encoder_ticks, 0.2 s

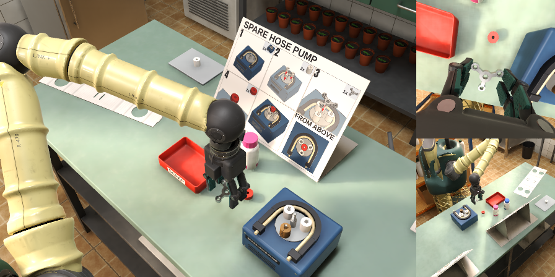R joints 124 -9 -97 132 57 -77 -66, 275 -597 113, 0 0 -100, -83 -55 0, 62. Torso joints 456. Camera -319 -485 956, 67 -9 -74, -19 -98 -5
3455,1950,939,3554,2695,1177,1300,62,456

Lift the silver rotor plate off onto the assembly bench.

3439,1953,967,3575,2733,1197,1286,57,455
